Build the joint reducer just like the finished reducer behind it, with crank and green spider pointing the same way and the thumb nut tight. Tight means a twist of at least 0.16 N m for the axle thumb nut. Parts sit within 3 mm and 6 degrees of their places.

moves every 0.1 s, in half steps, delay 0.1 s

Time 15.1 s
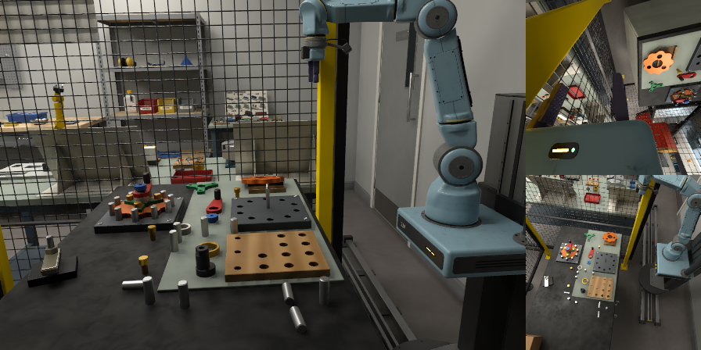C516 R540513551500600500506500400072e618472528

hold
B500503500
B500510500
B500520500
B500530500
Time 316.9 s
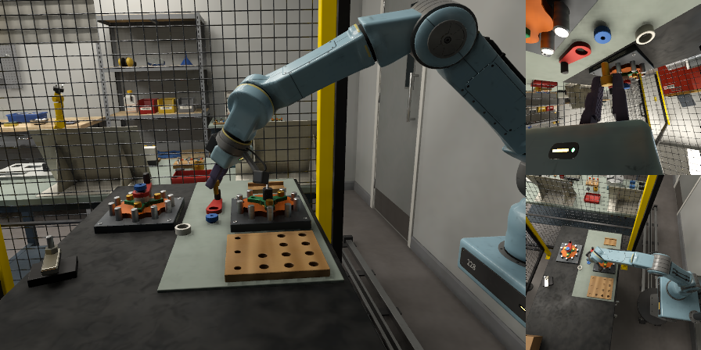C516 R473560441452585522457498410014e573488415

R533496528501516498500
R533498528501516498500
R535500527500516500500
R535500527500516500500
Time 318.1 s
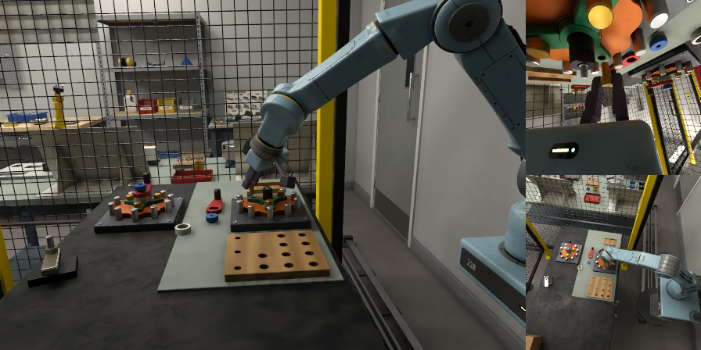C516 R490565453458585531438498422014e579483412

hold
R502500501
hold
R500500500
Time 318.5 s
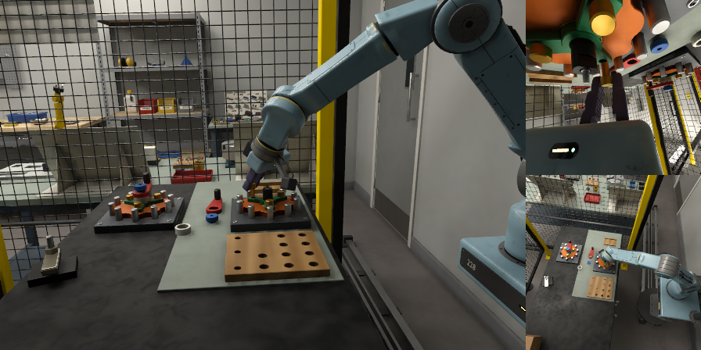C516 R490566453458585531438498422014e579483412

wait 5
R502502501
R502504501
R502506501
R500508500
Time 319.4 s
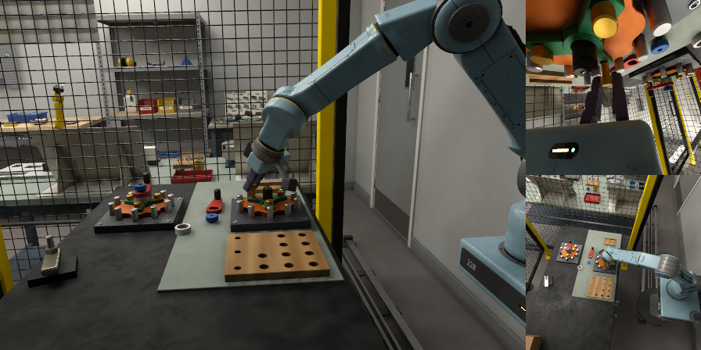C516 R490567453458585531438498422014e578483412

R500508500
R500508500
R501508498
R501508498
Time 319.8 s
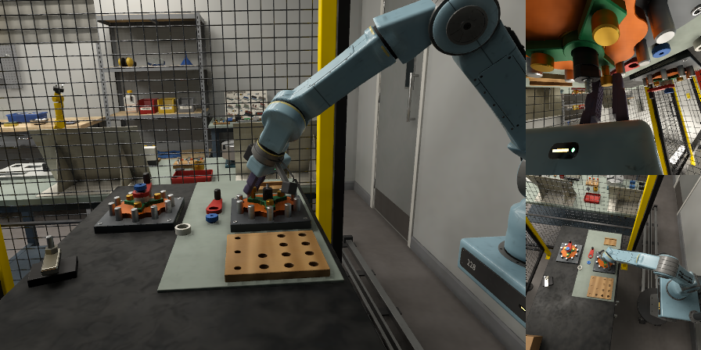C516 R490568453458585531438498422014e578484412

R501506498
R500504500
R500504500
hold
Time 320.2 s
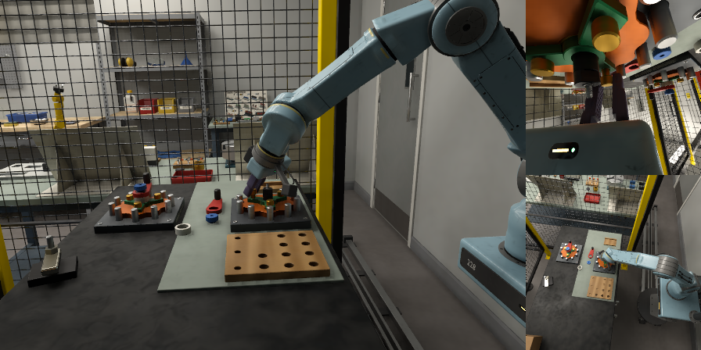C516 R490569453458585531438498422014e577484412

R501504498
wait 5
R501504498
R501506498
hold
R501506498
hold
hold
